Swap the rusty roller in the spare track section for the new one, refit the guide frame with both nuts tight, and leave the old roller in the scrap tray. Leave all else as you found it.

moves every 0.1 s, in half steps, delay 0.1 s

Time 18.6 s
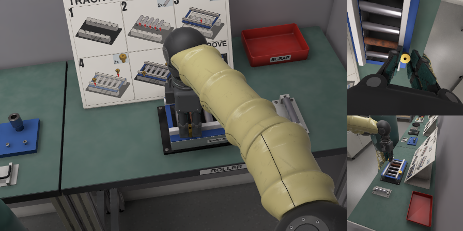C548 R497690413500600500514500401022e534617300

R500498500499424501500
R500498500499424501500
R500498500500424500500
R499498499500424500500
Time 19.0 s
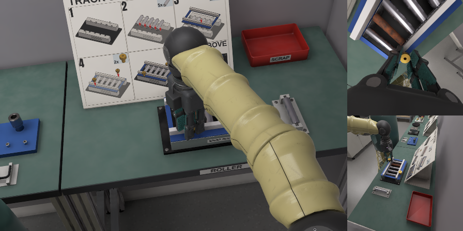C548 R497690413500600500566500425022e537623301

R499500499500426500500
R499500499500426500500
R500500500500424500500
R500500500500438500500
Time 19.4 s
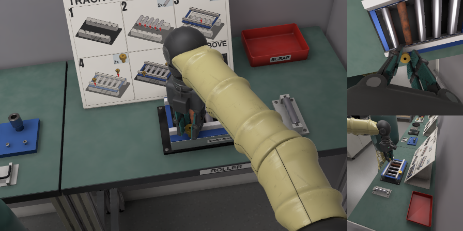C548 R497690413500600500597500474022e539628301

R500500500500470500500
hold
hold
R500500500500500500500
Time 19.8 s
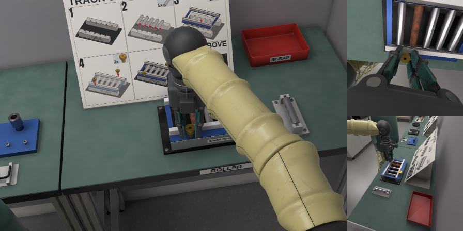C548 R497690413500600500600500495022e540630301

hold
R500498500
hold
hold
R500496500
hold
R500500500
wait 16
R500500500500500500515
R500500500500500500513
hold
hold
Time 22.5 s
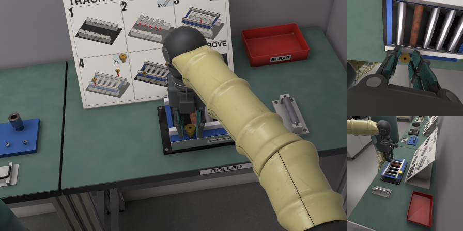C548 R497690413500600499600500495035e540629301

hold
hold
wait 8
R499500501500510500500
R499500501500534500500
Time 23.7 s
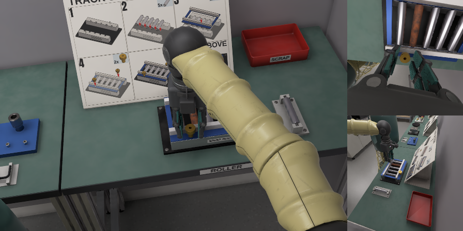C548 R497690413500600499600500492036e540629302

R500498500500552500500
R499498499500558500500
R499500499500560500500
R499500501500560500500
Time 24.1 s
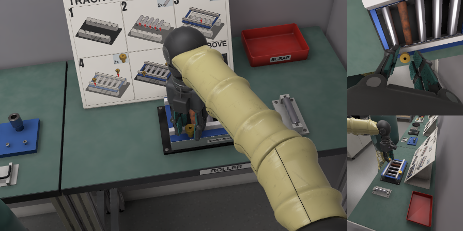C548 R497690413500600499587500451036e538625301

R499498501500560500500
R500498500500560500500
R500500500500560500500
R500500500500560500500
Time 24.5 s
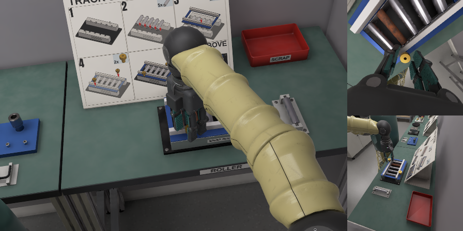C548 R497690413500600499556500417036e536620301

R500498500500560500500
R499498499500560500500
R497498500500560500500
R499500501500560500500
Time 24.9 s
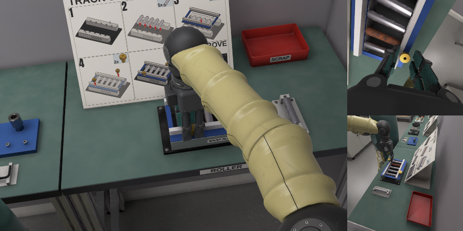C548 R496690413499600499512500401036e533615300

R501500501500560500500
R500500500500560500500
R499500501500558500500
R499498501500558500500
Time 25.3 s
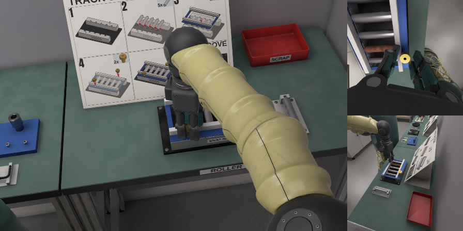C548 R496690413499600500467500406036e530610300

R500498500500560500500
R500498500500560500500
R499500499500560500500
R499500501501560499500
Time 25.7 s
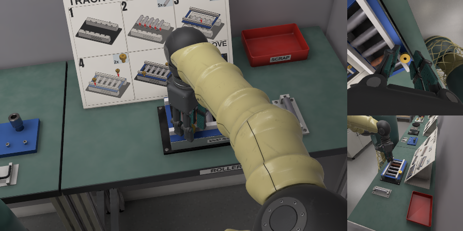C548 R497690413499600500428499431036e526604300

R500500500500560500500
R500498500500560500500
R500500500500560500500
R499500499500560500500
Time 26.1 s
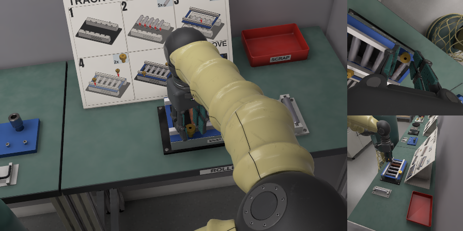C548 R497690413499600501404500471036e521598300

R500498500500558500500
R500498500500550500500
R499500501500526500500
hold
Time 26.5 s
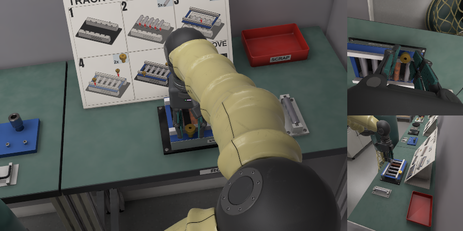C548 R497690413499600501400499505036e517593301

hold
hold
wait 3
R499500499500500500465
hold
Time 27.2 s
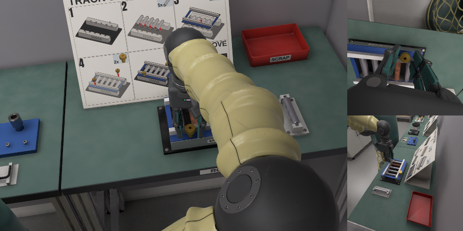C548 R496690413499600501400499505035e517593301

hold
hold
hold
hold
hold
hold
hold
R500498500
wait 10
R500498500499488499500
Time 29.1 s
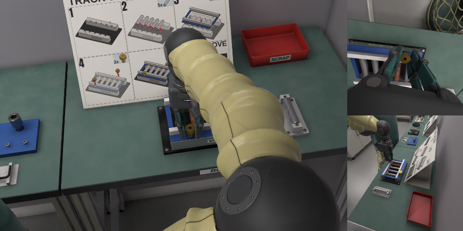C548 R497690413499600501400499505022e517593301

R500498500499458499500
R500498500500432500500
R500498500500424500500
R500498500500424500500
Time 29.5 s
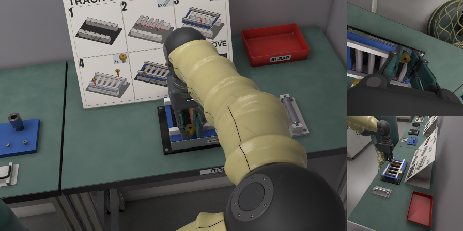C548 R497690413500600500405500468022e523599300

R500498500500422500500
R500498500500422500500
R500498500500424500500
R500498500500424500500
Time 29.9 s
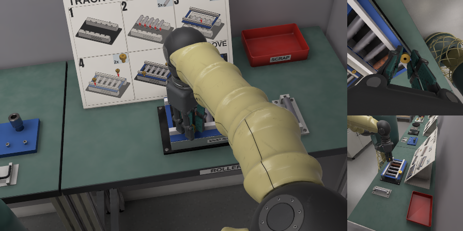C548 R497690413500600500439500421022e528607300

R500498500501422501500
R500498500500422500500
R499500501500422500500
R499500501500422500500
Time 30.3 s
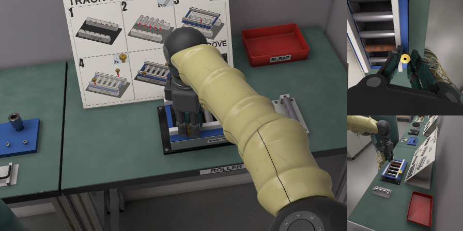C548 R497690413500600500494500400022e533614300

R499500501500424500500
R500498500499424501500
R500498500499422501500
R500498500500422500500
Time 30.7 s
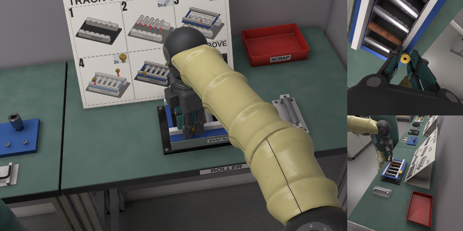C548 R497690413500600500551500414022e536621301

R500498500500422500500
R500498500500422500500
R500498500500424500500
R500498500500424500500
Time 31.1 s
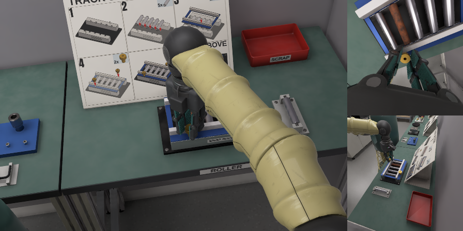C548 R497690413500600499591500458022e539627301

R500498500500434500500
R500500500500466500500
R500500500500490500500
hold
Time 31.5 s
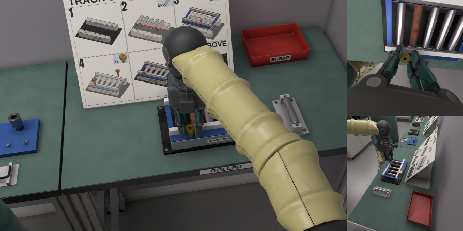C548 R497690413500600500600500495022e540629302

hold
hold
R500498500
hold
R500500500500500500500
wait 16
R500500500500500500515
R500500500500500500513
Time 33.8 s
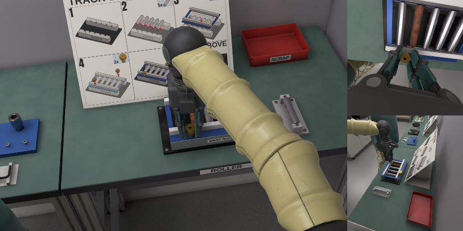C548 R497690413500600500600500496023e540629301

hold
hold
hold
hold
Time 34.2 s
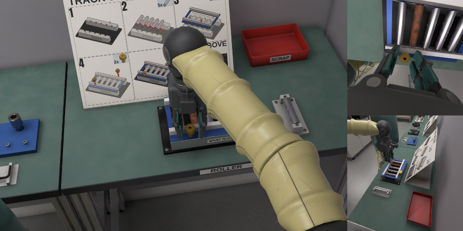C548 R497690413500600500600500496038e540629301

hold
hold
hold
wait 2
R499500501500510500500
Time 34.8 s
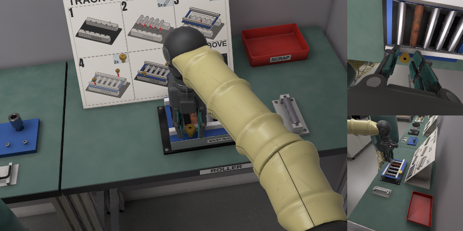C548 R497690413500600500600500496036e540629301

R499500501500534500500
R500498500500552500500
R499498499500558500500
R499500499500560500500
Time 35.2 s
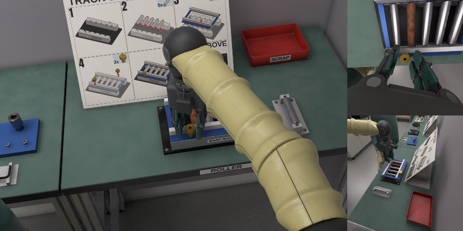C548 R497690413500600500595500468035e538626301

R499500501500560500500
R499498501500560500500
R499498499500560500500
R499500499500560500500
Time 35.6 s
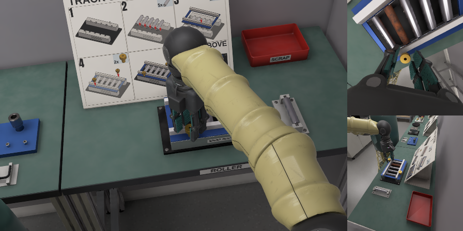C548 R496690413500600500570500428035e536621301

R500500500500560500500
R500498500500560500500
R500498500500560500500
R500498500500560500500
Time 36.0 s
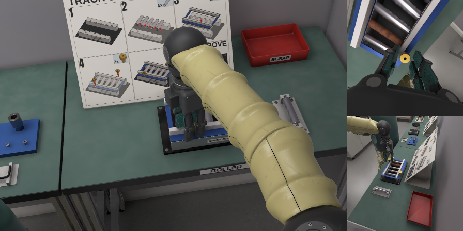C548 R496690413500600500530500405035e534616300

R500500500500560500500
R499500501500560500500
R499500501500560500500
R500500500500560500500
